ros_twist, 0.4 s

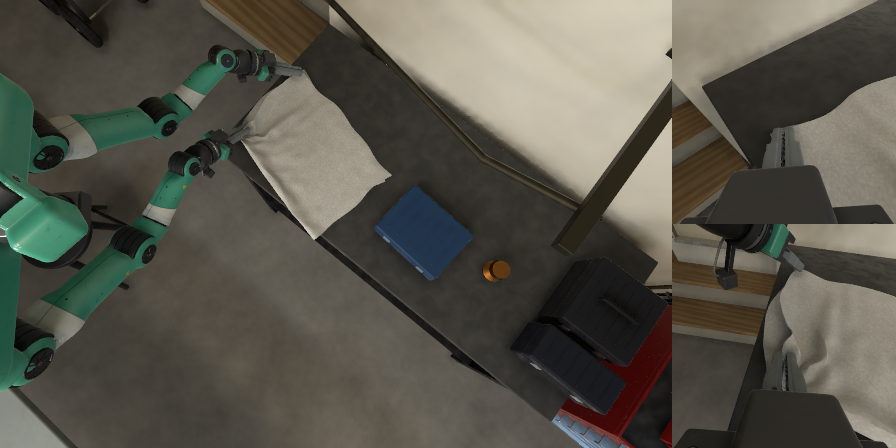R 338 370 34, 51 63 -58, 78 -63 0, 4. L 506 552 30, 79 16 -59, 19 -98 0, 2. Base. Camera 587 -144 1139, 0 19 -98, 100 -6 -1

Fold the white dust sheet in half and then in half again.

right_twist: {linear: {x: -0.018, y: -0.018, z: -0.003}, angular: {x: -0.02, y: 0.00, z: 0.00}}
right_gripper: {position: 0.006}
left_twist: {linear: {x: 0.000, y: 0.000, z: 0.000}, angular: {x: 0.00, y: 0.00, z: 0.00}}
left_gripper: {position: 0.000}
cmd_vel: {linear: {x: 0.000, y: 0.000}, angular: {z: 0.000}}
